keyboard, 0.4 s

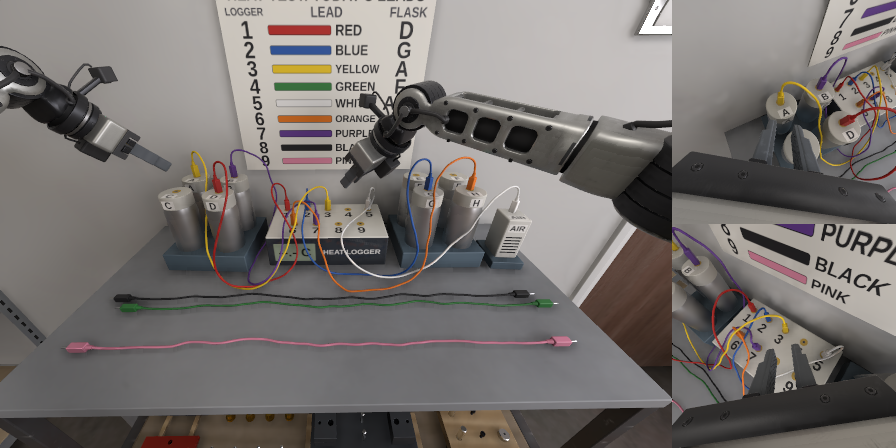R 33 203 518, -44 75 50, 68 -8 72, 22. L -359 162 505, 34 72 60, 80 11 -58, 22. Base. Head -3 31. Camera 1193, 0 52 85, 100 0 0

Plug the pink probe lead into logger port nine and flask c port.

R> d49 r15 s73 k5 q6 l12 x4 L> a15 f17 s54 k7 e7 j12 x4
